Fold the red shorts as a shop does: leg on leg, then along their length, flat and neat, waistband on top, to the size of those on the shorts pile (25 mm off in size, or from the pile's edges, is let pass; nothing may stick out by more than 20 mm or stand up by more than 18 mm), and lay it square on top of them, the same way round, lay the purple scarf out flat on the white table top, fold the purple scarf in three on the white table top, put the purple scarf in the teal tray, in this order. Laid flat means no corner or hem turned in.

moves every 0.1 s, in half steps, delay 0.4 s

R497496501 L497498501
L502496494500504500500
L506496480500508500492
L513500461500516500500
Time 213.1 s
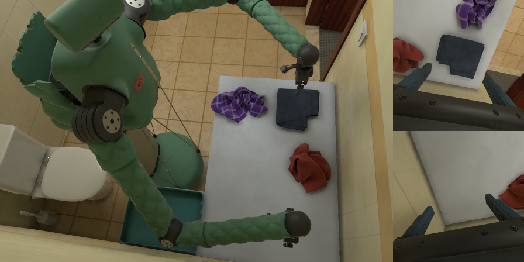C566 R554820275499600500514500599110e436811272 L583813437500600500514500599110e511763541

L520504444500524500494
R499498502 L525508435500528500500
L529512430500530500494
L531516430499530497500
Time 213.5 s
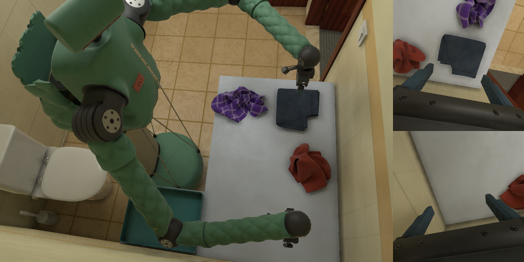C566 R554820275499600500514500599110e436811272 L584812434500600500518500598102e512763540

L529520433499530497493
L528524439498530499500
L527528441500532500494e530500421
L524532444500532500500
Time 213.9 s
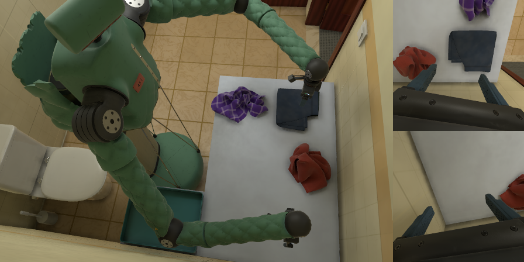C566 R554820275499600500514500599110e436811272 L590815419500600500538500592090e519764527

L523534446498532499494
L521540449499530497500
L522540452499530497494
L521540457498530499500
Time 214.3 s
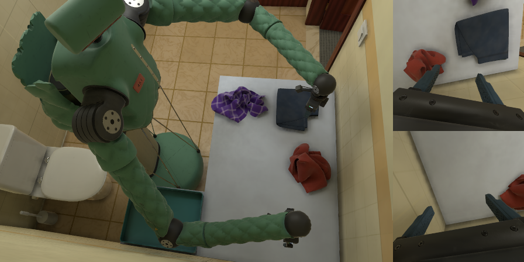C566 R554820275499600500514500599110e436812272 L597822406500600501559500581077e525765513

L521542457500532500494
L523544458500532500500
L521548457499532497493
L521550461499530497500
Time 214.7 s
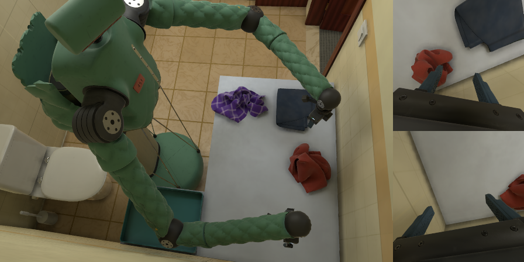C566 R554820275499600500514500599110e436812272 L602831394500600500576500565065e528766500

L520552465498530499497e504506414
L520556470498530499500
L517558470499528497500
L515564474501526498500
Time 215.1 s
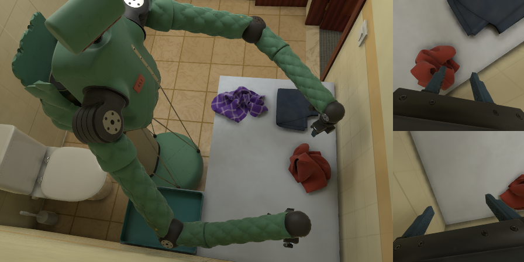C566 R554820275499600500514500599110e436812272 L607841385500600500589500546052e530768486

L514572478500524500497
L513568484498520499500
L508548491499514497500
L504524498
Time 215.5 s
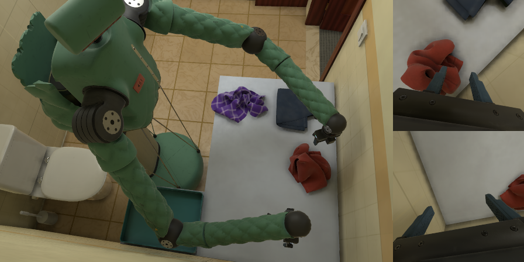C566 R554820275499600500514500599110e436811272 L612854377500600500597500526049e529770473

L499508502500502500500
hold
hold
L496498502
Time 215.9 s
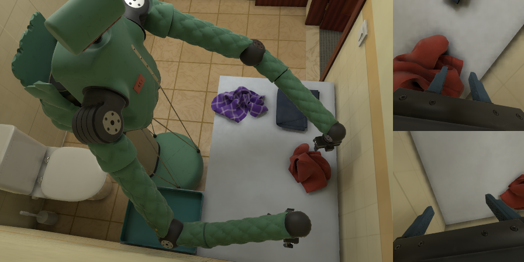C566 R554820274499600500514500599110e436811272 L615867374500600500599500513046e527774460

L498514503
L497532505
L497538505
L497536505499500497500
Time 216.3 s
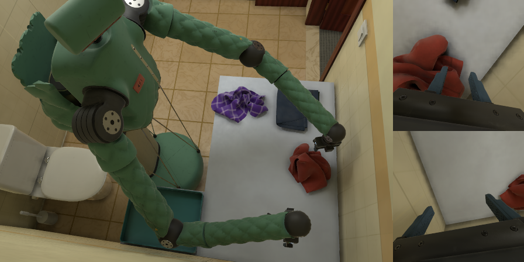C566 R554820275499600500514500599110e436811272 L615868374500600500599500512046e526774458

L498534503
L497534505
L495518504
hold
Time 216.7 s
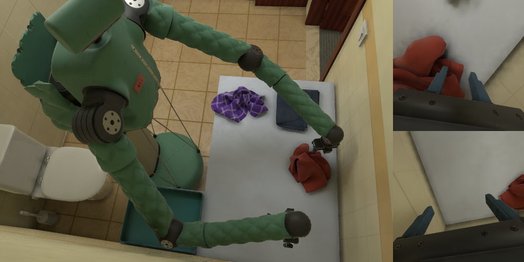C566 R554820274499600500514500599110e436811272 L615875374500600500599500512046e525777455

hold
hold
L496496502
L496500502
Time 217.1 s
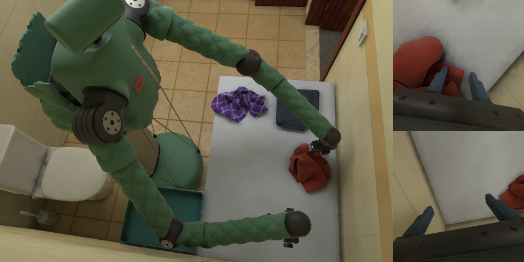C566 R554820275499600500514500599110e436811272 L615882374501600500599499512046e522779450

L495502504
L496504507
L496504507499500502500
L495504504
L495504504
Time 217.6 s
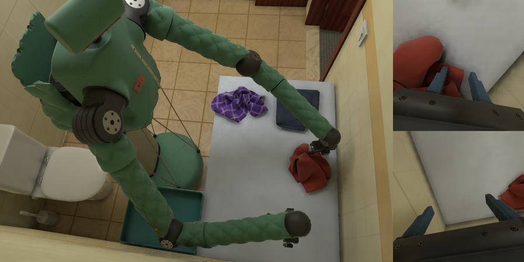C566 R554820275499600500514500599110e436811272 L615883374501600500599499512046e522779450

L495506504
L494492506
L495492504
hold
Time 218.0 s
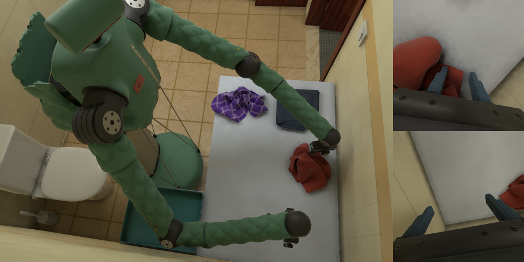C566 R554820275499600500514500599110e436811272 L615885375500600500599500512046e522780448

hold
L495494504
hold
hold
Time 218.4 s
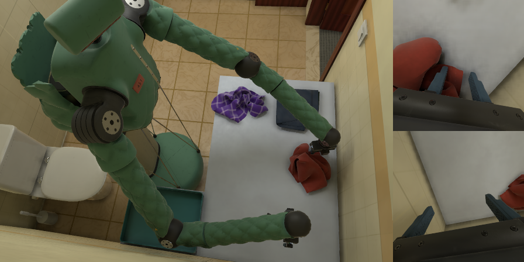C566 R554820275499600500514500599110e436811272 L615885375500600500599500512046e522780448

L496496502
L496498502
hold
L495498504498500499494
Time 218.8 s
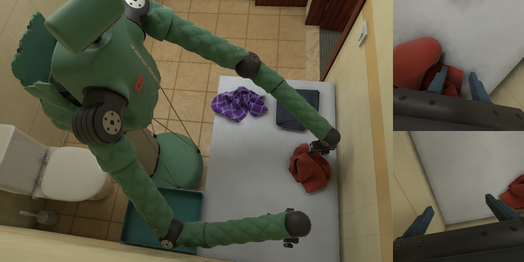C566 R554820275499600500514500599110e436811272 L615884375500600500599500512046e522780448

hold
L495498504501500498500
L496500502
L496500502500500500494
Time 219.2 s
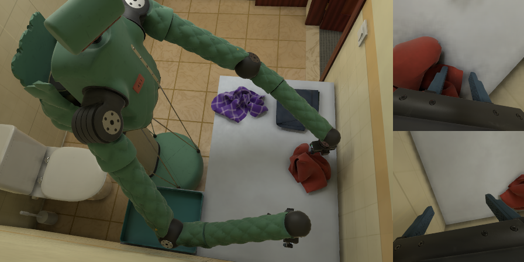C566 R554820275499600500514500599110e436811272 L615885375500600499599500512046e521780447

hold
L495498504499500497494
hold
L497500505500500500492
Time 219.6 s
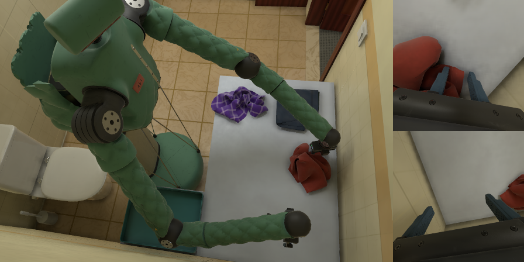C566 R554820275499600500514500599110e436811272 L615885375500600500599500512034e521780447

L495500504500500500500
L495500504499500497495
hold
L495498504500500500493
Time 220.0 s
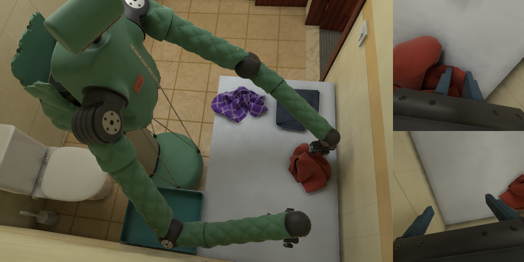C566 R554820275499600500514500599110e436811272 L615885375500600499599500512021e521780447

L495500504
L495500504501498498497
hold
L495500504498500499500
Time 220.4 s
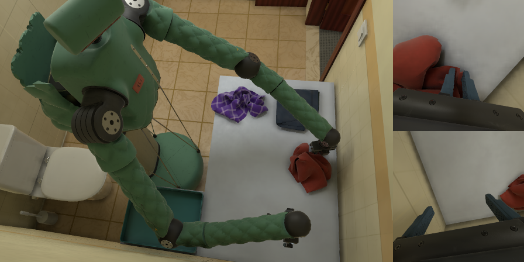C566 R554820275499600500514500599110e436811272 L615885375500600499599500512010e521780447

hold
L495498504
hold
L495500504
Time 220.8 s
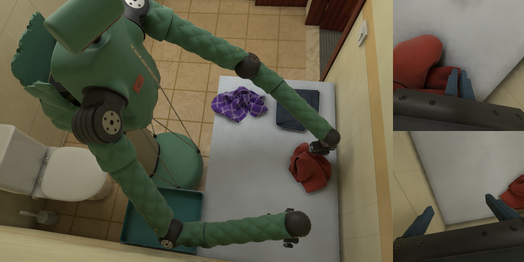C566 R554820275499600500514500599110e436811272 L615885375500600500599500512006e521780447

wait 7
L495498504
hold
L495500504
hold
hold
hold
hold
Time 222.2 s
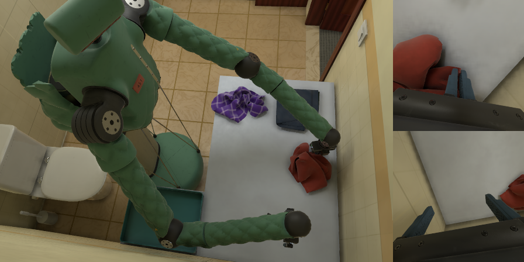C566 R554820275499600500514500599110e436811272 L615885375500600499599500512006e521780447

hold
hold
hold
L495498504
hold
L495500504
hold
hold
hold
hold
hold
hold
hold
hold
L495498504
hold
L495500504
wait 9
L495498504
hold
L495500504
hold
hold
hold
hold
hold
hold
hold
hold
L495484504
L495470504500502500500
R498494503 L495450504500504500500
L493432503500504500500
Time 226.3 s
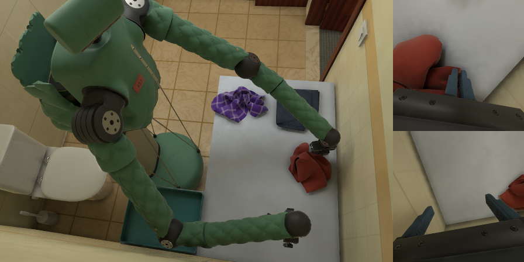C566 R554820275499600500514500599110e436811272 L615885375500600499599500512006e521780447

L492420502501504498500
L490420501500504500500
L489420502500506500495e516472508
L489422502500506500500
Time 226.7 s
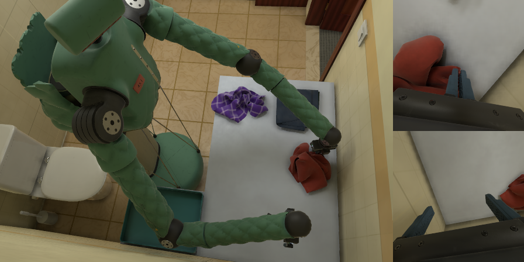C566 R554820275499600500514500599110e436811272 L615880375500600500599500511005e523779453

L487422501500506500500
L483424501499506502500
L481424500499508502500
L480424501500510500500e515470503
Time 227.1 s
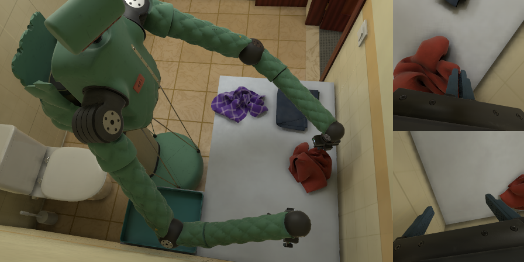C566 R554820275499600500514500599110e436811272 L613863375501600500600499507003e527775464

L476426496500510500500
L474426495500512500500
L473426494501512503500
L472426491501512503500
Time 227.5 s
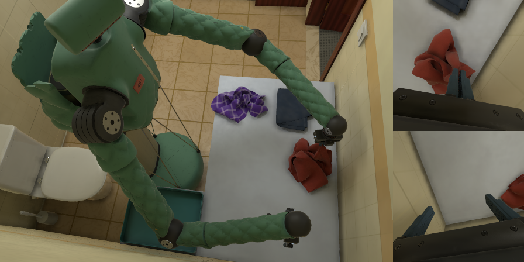C566 R554820275499600500514500599110e436811272 L610847374501600500600499502003e529770472

L471428490500512500500
L467424488500512500500e512472496
L463426488500512500500
L461428487499512502500
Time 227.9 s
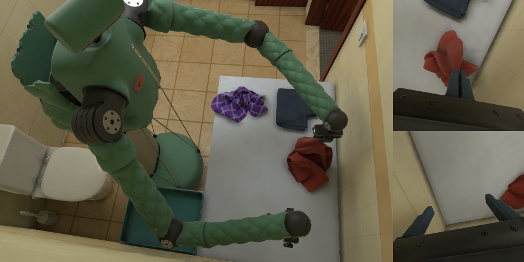C566 R554820275499600500514500599110e435811272 L605832373501600500600499494003e532764477

L464424486499512502500
L464426489500512500500
L466424490500512500500
L467426493500512500500e512468486
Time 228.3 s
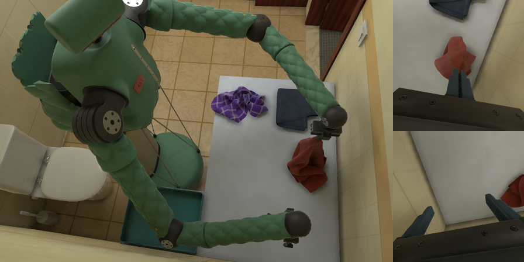C566 R554820275499600500514500599110e436811272 L599817370501600500599499485003e534759480

L467426493502512501500
L471426493499512502500
L474424492499512502500
L474422495500512500500
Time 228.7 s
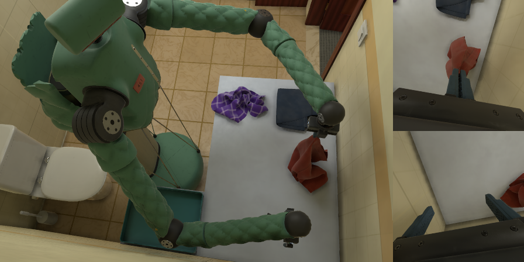C566 R554820275499600500514500599110e436811272 L591802367501600500597499477003e536753482

L474422495500512500500
L473424497500512500500
L473420497500512500500e512450486
L473420497500510500500e515426491
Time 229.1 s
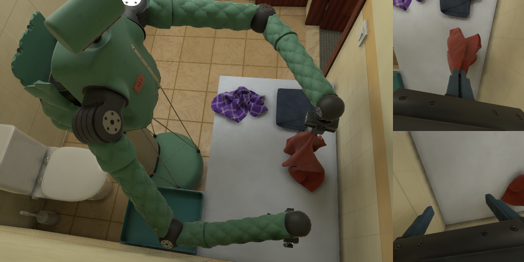C566 R554820275499600500514500599110e436811272 L586787365501600500595499468003e538747482

L473420497499510502500e512428489
L473424497501512503500e509434489
L473420497500512500500e508426491
L474422500500512500500e505434492
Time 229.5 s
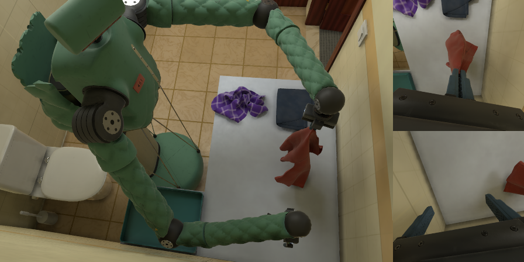C566 R554820275499600500514500599110e436811272 L580771364501600500592499460003e539738482

L476424501500510500500e503428492
L477430502499510502500e503434492
L482442502499508502500
L488462504500506500500
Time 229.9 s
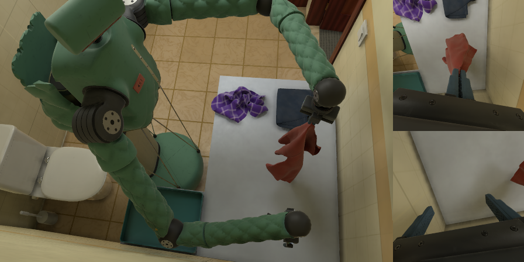C566 R554820275499600500514500599110e436812272 L575755363501600500588499453003e542722483

L493480503
hold
L498496503
hold
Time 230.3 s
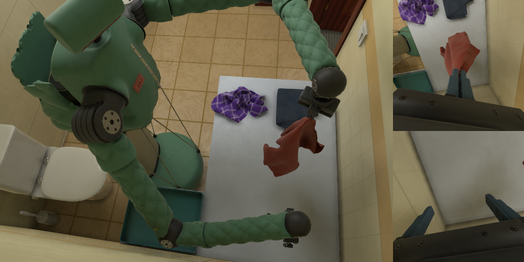C566 R554820275499600500514500599110e435811272 L571741362500600500585500447003e542708484

hold
hold
L495494504
L494492506
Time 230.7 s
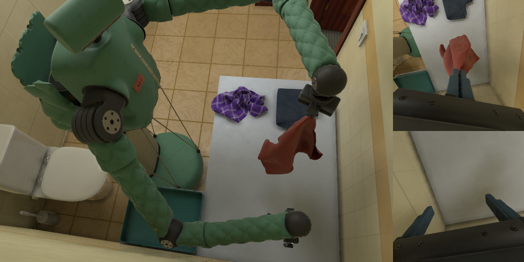C566 R554820275499600500514500599110e436811272 L571739362501600500584500446003e542707484

hold
hold
hold
hold
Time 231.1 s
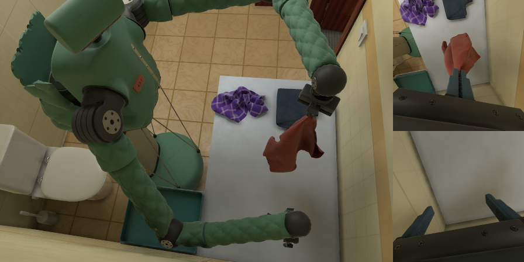C566 R554820275499600500514500599110e435811272 L570738362501600500584500446003e542707484

hold
hold
hold
hold
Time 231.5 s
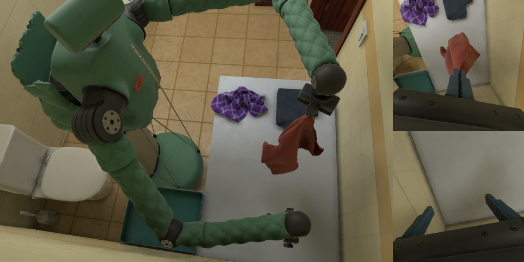C566 R554820275499600500514500599110e436811272 L570738363501600500584500446003e542707484

hold
hold
hold
hold
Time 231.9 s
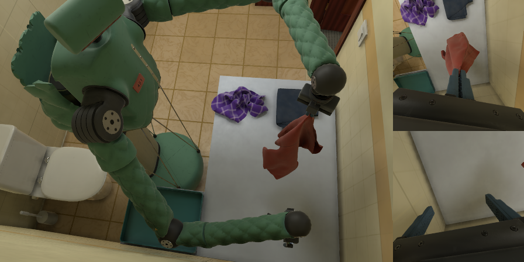C566 R554820275499600500514500599110e435811272 L570738363501600500584500446003e542707484

hold
hold
hold
hold
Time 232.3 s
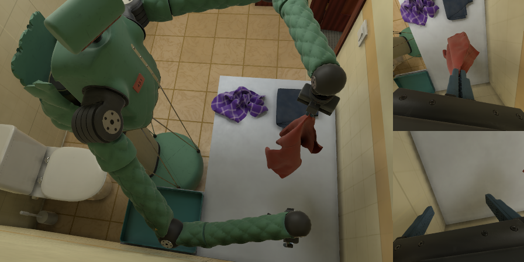C566 R554820275499600500514500599110e435811272 L570738363501600500584500446003e542707484

hold
hold
hold
hold
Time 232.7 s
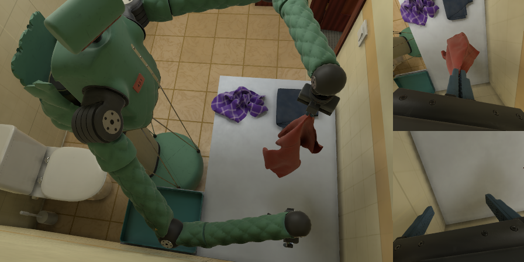C566 R554820275499600500514500599110e435811272 L570738363501600500584500446003e542707484

hold
hold
hold
hold
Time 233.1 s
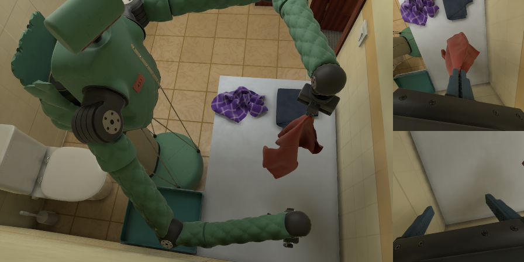C566 R554820275499600500514500599110e435811272 L570738363501600500584500446003e542707484

hold
hold
hold
hold
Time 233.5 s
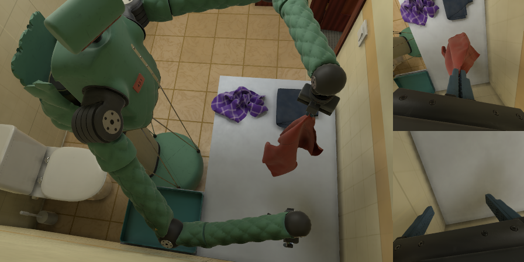C566 R554820275499600500514500599110e435811272 L570738363501600500584500446003e542707484

hold
hold
hold
hold
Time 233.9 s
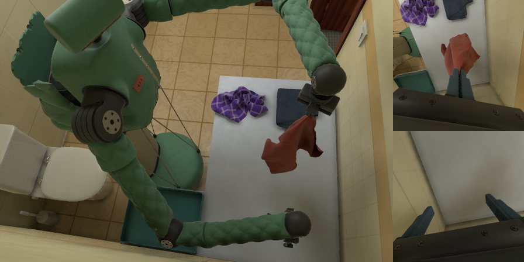C566 R554820275499600500514500599110e435811272 L570738363501600500584500446003e542707484

hold
hold
hold
hold
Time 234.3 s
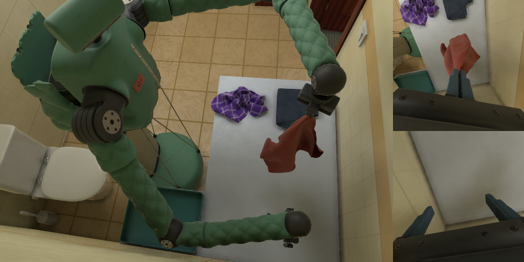C566 R554820275499600500514500599110e435811272 L570738363501600500584500446003e542707484

hold
hold
hold
hold
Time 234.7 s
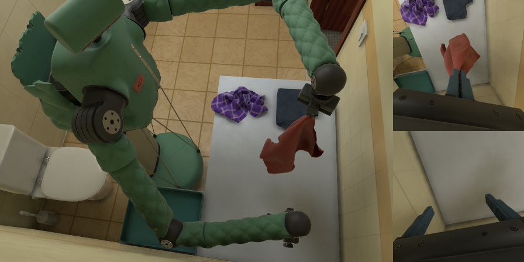C566 R554820275499600500514500599110e435811272 L570738363501600500584500446003e542707484

hold
hold
hold
hold
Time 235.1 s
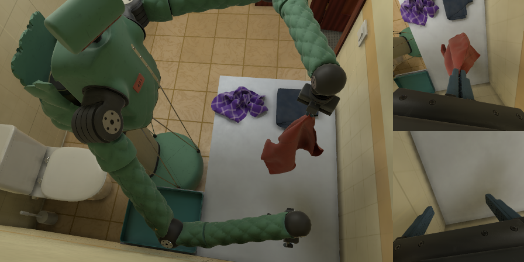C566 R554820275499600500514500599110e435811272 L570738363501600500584500446003e542707484

hold
hold
hold
hold
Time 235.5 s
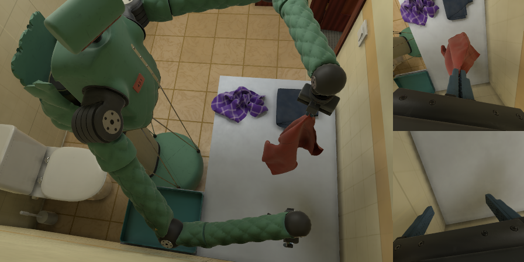C566 R554820275499600500514500599110e435811272 L570738363501600500584500446003e542707484

hold
hold
hold
hold
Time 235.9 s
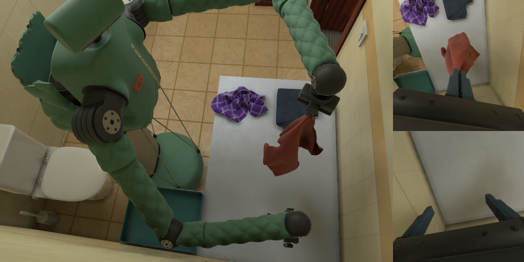C566 R554820275499600500514500599110e435811272 L570738363501600500584500446003e542707484

hold
hold
hold
hold
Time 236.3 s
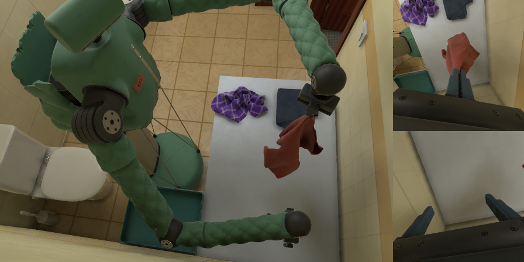C566 R554820275499600500514500599110e435811272 L570738363501600500584500446003e542707484

hold
hold
hold
hold
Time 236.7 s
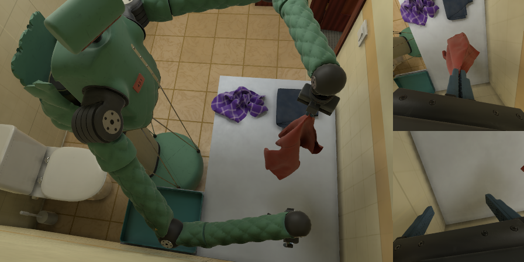C566 R554820275499600500514500599110e435811272 L570738363501600500584500446003e542707484

hold
hold
hold
hold
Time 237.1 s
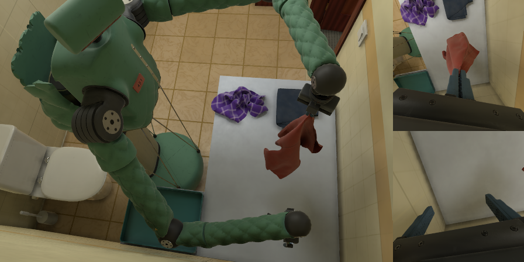C566 R554820275499600500514500599110e435811272 L570738363501600500584500446003e542707484

hold
B500501500
B501507496
L497496505 B504518489
